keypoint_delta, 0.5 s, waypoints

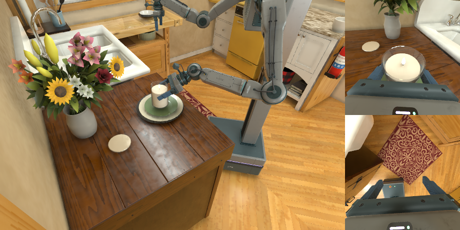R -107 562 1590, 0 100 0, 22 0 98, 110. L -74 621 830, -87 47 -16, -18 0 98, 85. Camera 1646, 0 68 73, 100 1 0

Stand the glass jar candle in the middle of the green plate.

R500500500500500500500500500 L502519502502500492498500510
